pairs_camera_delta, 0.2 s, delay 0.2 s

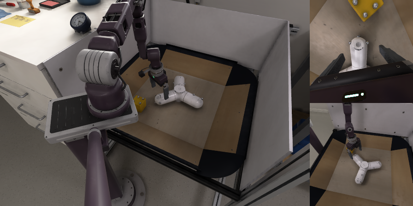R 28 -68 978, 12 60 79, -58 -60 54, 110. Camera 785, 0 -67 -74

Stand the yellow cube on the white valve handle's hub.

position x=-79 y=+10 z=-24 rotation rx=-0.2 ry=-12.3 rz=-13.1
